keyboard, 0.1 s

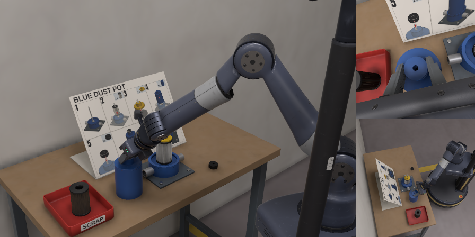R -146 730 1177, -45 76 47, 72 0 69, 40. Camera 866, 1 45 89, 100 -2 0

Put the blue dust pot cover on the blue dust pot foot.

> r5 x10
